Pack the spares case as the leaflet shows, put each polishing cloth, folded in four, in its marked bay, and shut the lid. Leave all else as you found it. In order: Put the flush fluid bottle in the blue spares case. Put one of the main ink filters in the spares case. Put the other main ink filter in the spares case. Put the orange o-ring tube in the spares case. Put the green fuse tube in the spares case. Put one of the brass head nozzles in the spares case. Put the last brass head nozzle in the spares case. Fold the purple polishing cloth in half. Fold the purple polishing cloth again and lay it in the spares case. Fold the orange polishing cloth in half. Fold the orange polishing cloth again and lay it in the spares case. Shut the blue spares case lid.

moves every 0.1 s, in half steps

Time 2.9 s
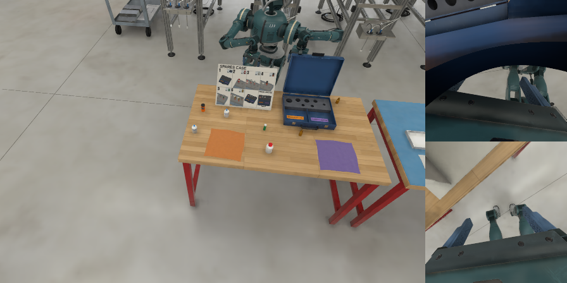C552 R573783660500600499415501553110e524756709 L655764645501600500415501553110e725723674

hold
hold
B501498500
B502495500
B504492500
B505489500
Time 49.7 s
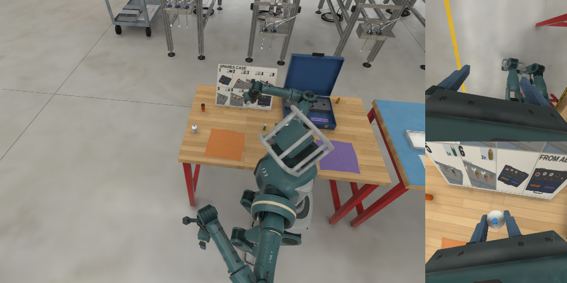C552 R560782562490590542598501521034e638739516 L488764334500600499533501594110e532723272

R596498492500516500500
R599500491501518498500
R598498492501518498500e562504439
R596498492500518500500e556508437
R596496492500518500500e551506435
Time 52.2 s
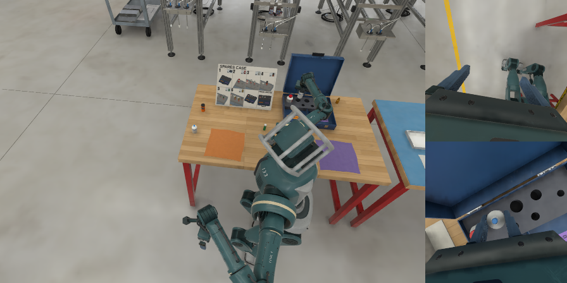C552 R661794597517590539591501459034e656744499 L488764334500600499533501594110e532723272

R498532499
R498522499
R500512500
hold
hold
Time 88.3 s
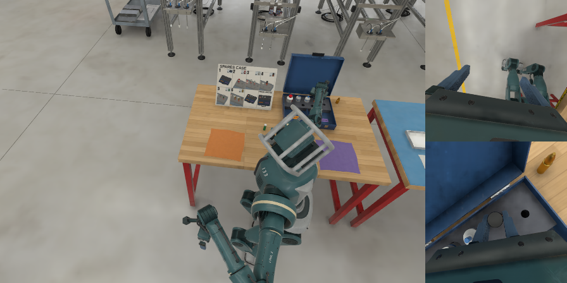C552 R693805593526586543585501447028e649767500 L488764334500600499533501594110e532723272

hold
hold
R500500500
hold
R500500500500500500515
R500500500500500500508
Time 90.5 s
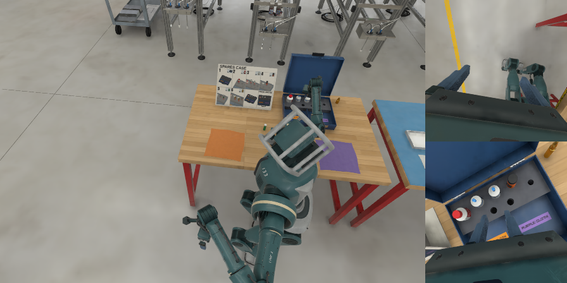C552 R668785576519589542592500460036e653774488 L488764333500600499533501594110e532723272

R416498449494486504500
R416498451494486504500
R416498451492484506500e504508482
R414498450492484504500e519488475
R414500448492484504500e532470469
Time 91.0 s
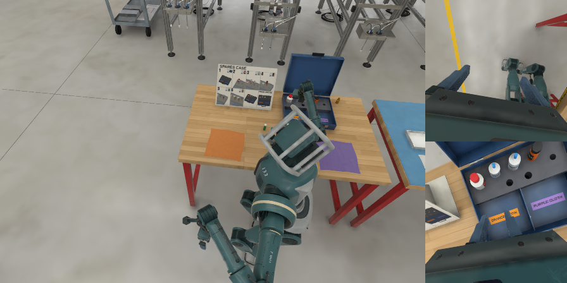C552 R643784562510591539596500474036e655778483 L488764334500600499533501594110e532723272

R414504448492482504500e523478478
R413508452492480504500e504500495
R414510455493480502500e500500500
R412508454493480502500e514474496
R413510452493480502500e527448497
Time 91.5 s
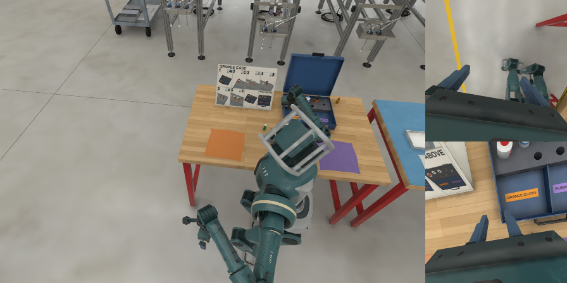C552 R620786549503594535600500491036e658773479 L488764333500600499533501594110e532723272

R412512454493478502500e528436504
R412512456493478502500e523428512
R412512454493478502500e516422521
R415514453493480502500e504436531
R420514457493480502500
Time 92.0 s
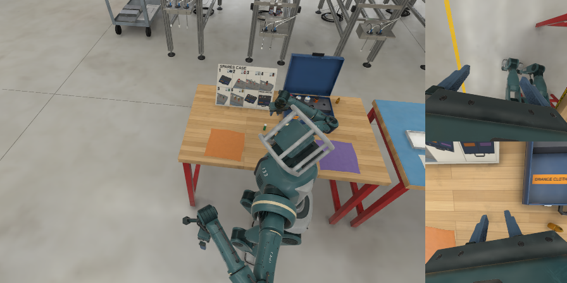C552 R598789536497596529600500510036e663755484 L488764333500600499533501594110e532723272

R427514461495482502500
R445524470495486502500
R463536478496492501500
R480542491497496501500
R492540497e501508496
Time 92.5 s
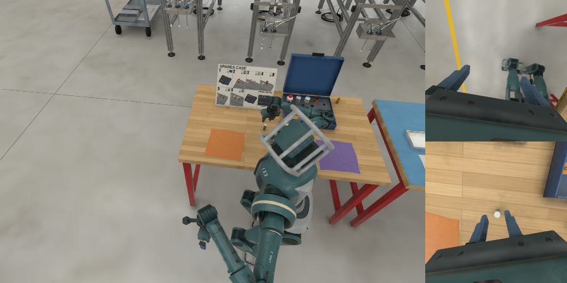C552 R587797530494596526598501519036e660753491 L488764334500600499533501594110e532723272

R500530500
R500520500
R500512500
R500506500
hold
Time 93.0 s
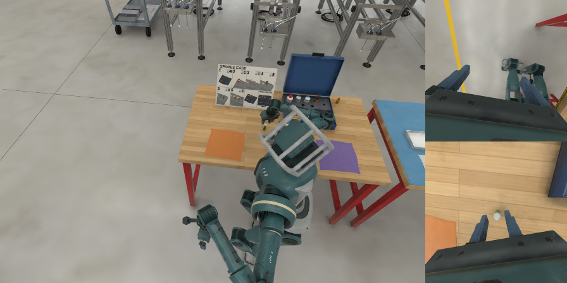C552 R587801530494596526598501519036e660754490 L488764334500600499533501594110e532723272

hold
R500514500
R500526500
R500532500
R500532500e501506496
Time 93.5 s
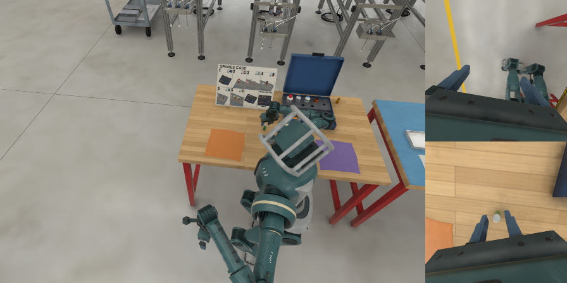C552 R587807530494596526598501519036e661753490 L488764333500600499533501594110e532723272

R500528500e499508496
R500520500
R500512500
hold
hold
hold
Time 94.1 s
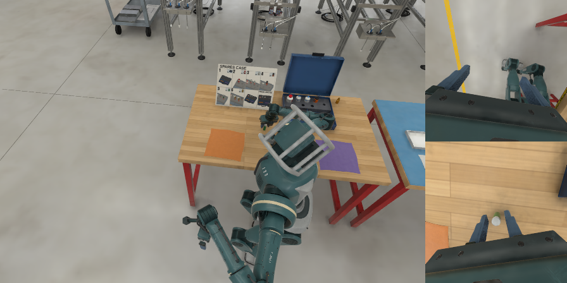C552 R587811530494596526598501519036e661754489 L488764334500600499533501594110e532723272

R501498498500498500495
hold
R500500500500500500495
hold
R500500500500500500495
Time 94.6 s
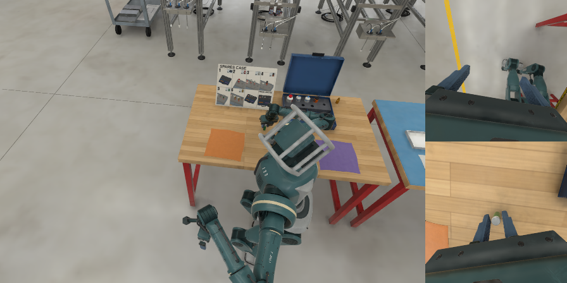C552 R587811530494596526598501519022e661754489 L488764334500600499533501594110e532723272

R500500500
R500500500500500500495
hold
R500500500500500500495
hold
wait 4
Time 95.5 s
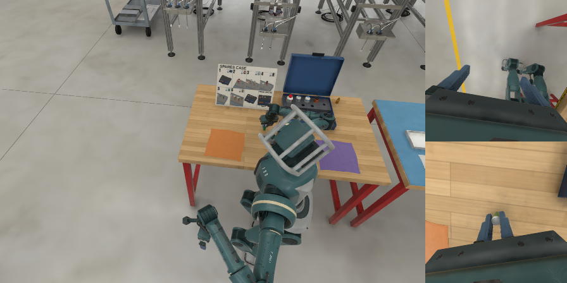C552 R587811530494596526598501519016e661754489 L488764333500600499533501594110e532723272

R499490502
R501478504
R501464509
R502454511e497500508
R503446516e495502509
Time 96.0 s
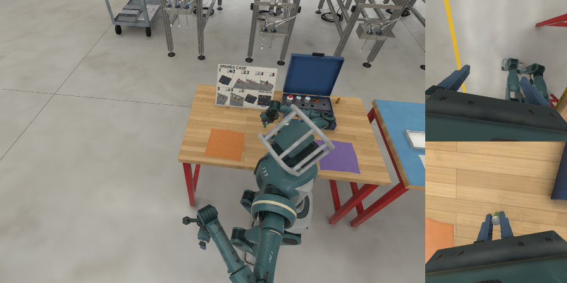C552 R587803532494596526598501519016e661754490 L488764333500600499533501594110e532723272

R503442516e493498513
R503444516e493494514
R504450514e493496514
R502456513e491494514
R501466509e493496513
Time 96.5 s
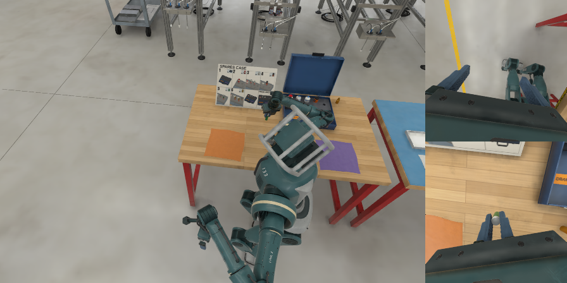C552 R588789535493596526598501519016e659753493 L488764333500600499533501594110e532723272

R500480506
hold
hold
hold
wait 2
B497499500
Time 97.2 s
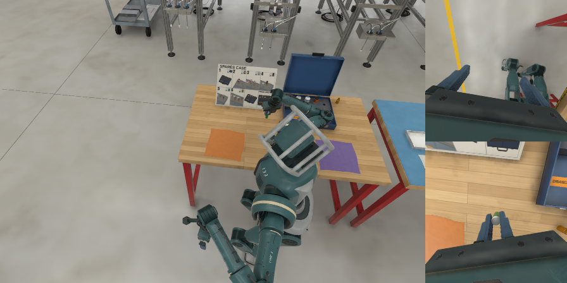C552 R588787536494596526598501519016e658752494 L488764333500600499533501594110e532723272

B490498500
B478496500
B466494500
B456491500
B448490501
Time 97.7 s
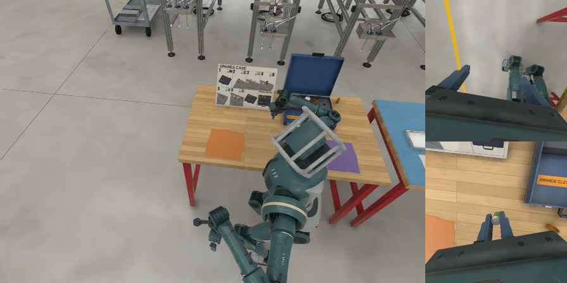C552 R601787534494596526598501519016e672752492 L502764332500600499533501594110e545723270

B441489501
B437489500
B435488500
B435488500
B437488500
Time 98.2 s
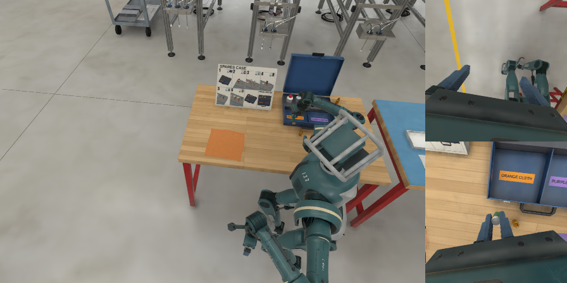C552 R634787529494596526598501519016e705752488 L536764327500600499533501594110e579723265

B442489500
B449490500
B457492500
R498500499 B466494500
B477496501
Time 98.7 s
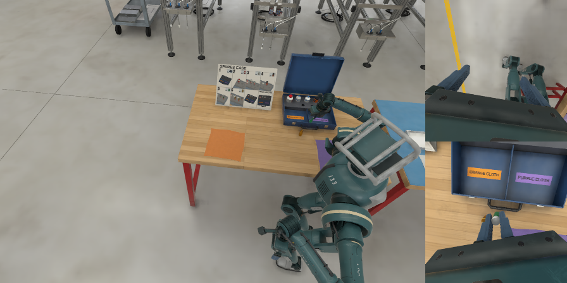C552 R661787526493596526598502519016e731753484 L562763323500600499533501594110e605724262

B489498500
hold
hold
hold
hold
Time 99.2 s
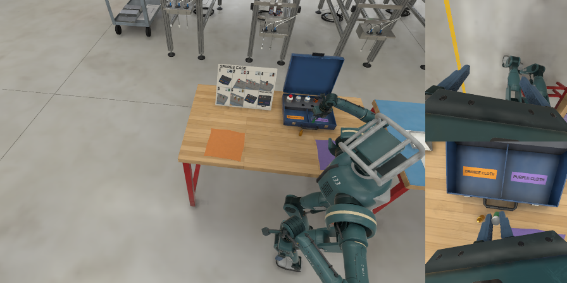C552 R663787525494596526598501519016e734752483 L564764322500600499533501594110e608723261

R509500512500502500500
R517500523500506500500
R529500538500508500500
R538498549500512500500
R546498561500514500500e501502496
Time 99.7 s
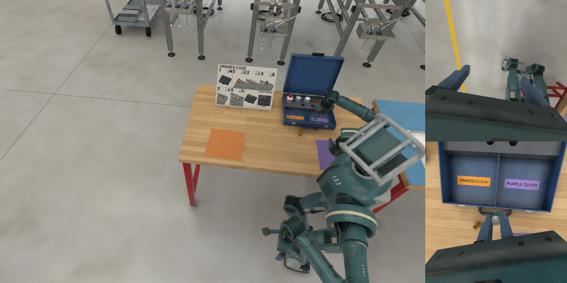C552 R668787531495596526599501515016e735752482 L564764322500600499533501594110e608723261

R552498569502516501500e497504501
R556498575502516501500e496500505
R557496578501518498500e493494513
R556496575501518498500e493492514
R556498575503518499500e490492518
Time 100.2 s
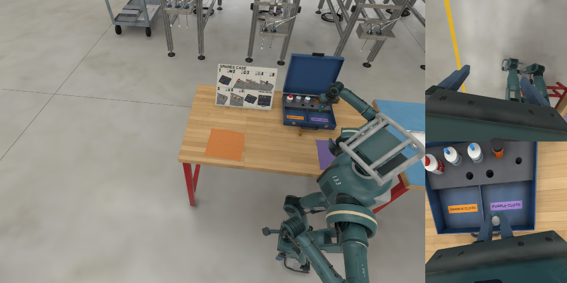C552 R682786550499597526600501500016e734751484 L564764322500600499533501594110e608724261

R556498575502518501500e486492521
R556498575500518500500e482490526
R557500573501516498500
R557500573503516499500
R551510567503516499500
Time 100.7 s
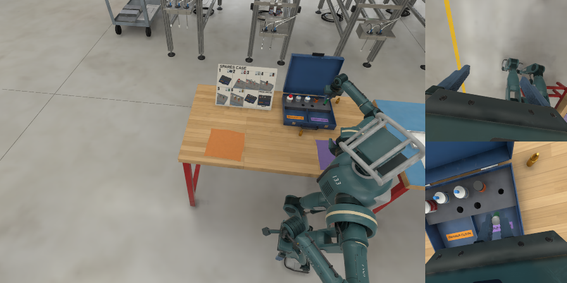C552 R699786572503597526598501482016e729748491 L564764322500600499533501594110e608724261

R541524559503514499500
R525538543
R513548528500502500500
R505548517
R500540511
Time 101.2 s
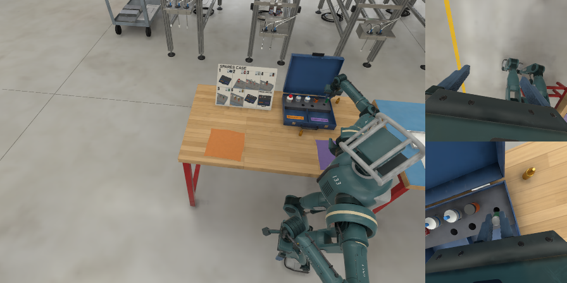C552 R706796582505596526597501476016e724748496 L564764322500600499533501594110e608723261

R499528508
R500518506
R499510502
R500506500
R500502500
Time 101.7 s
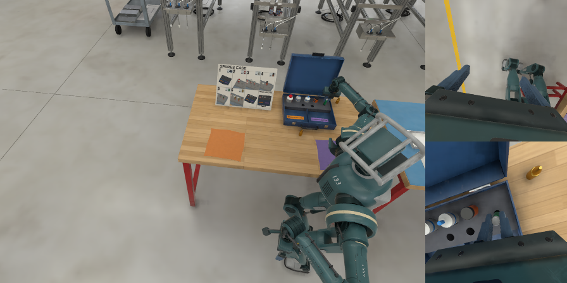C552 R706801584505596526597501476016e724749496 L564764322500600499533501594110e608723261

hold
hold
R499500502
R499502502
hold
R500504500
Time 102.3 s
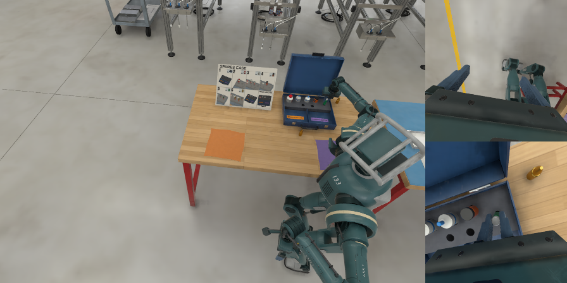C552 R706801584505596526597501476016e723749497 L564764322500600499533501594110e608723261

R500504500e498510499
R500506500e500508500
R500508500e501504498
R500510500
R500512500
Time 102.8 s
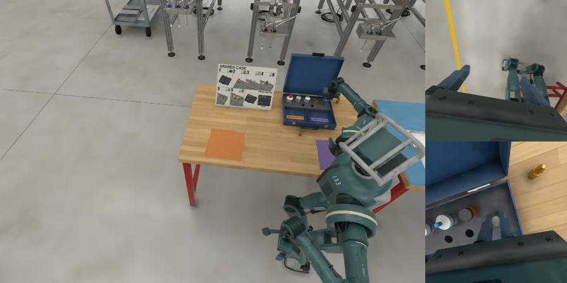C552 R706803584505596526597501476016e723750497 L564764322500600499533501594110e608723261

R500516500
R500516500
R503516499
R503514499
R500512500
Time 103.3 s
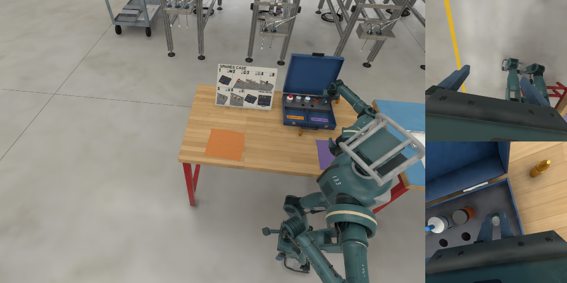C552 R706807584505596526597501476016e723751496 L564764322500600499533501594110e608723261

hold
R500502500
R500500500
hold
R500500500500500500515
R500500500500500500509
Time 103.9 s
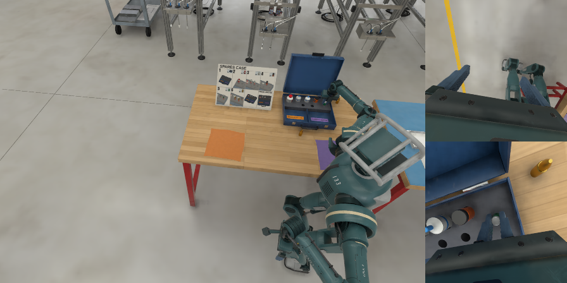C552 R706808584505596526597501476016e723752496 L564764322500600499533501594110e608723261

hold
hold
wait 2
R501486498
R499470496
R500454494
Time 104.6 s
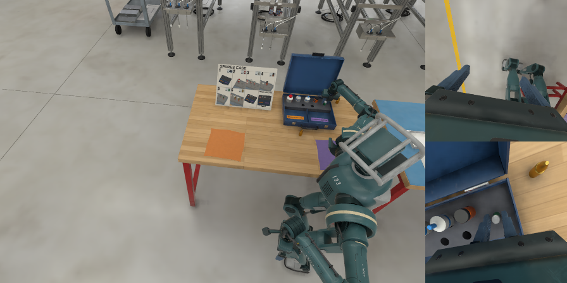C552 R706806584505596526597501476025e724751496 L564764323500600499533501594110e608723261

R506442494503500499504
R531442503507498498500
R557450512511496498507
R580470520516494497500
R589488525518492496505
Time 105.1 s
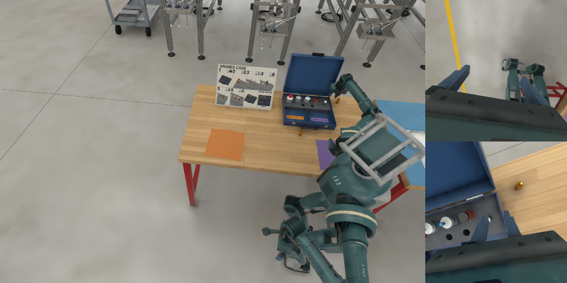C552 R714792585505595532598502478033e727748493 L564764322500600499533501594110e608723261

R589498525519494494500e514514479
R579500524518494496500
R562512524514496496500
R544526524510496497500
R524534523
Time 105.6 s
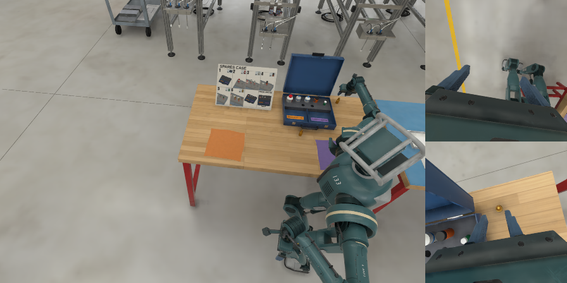C552 R735794592506588547599501484038e729751491 L564764322500600499533501594110e608723261

R510534519503500499505
R502528511
R502520507
R501510504500500500497
R499504502
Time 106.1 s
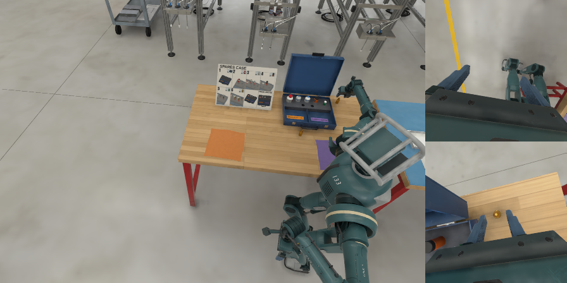C552 R737800595507588548599501485040e726753493 L564764322500600499533501594110e608723261

hold
hold
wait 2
R499510502
R499522502
R499532504
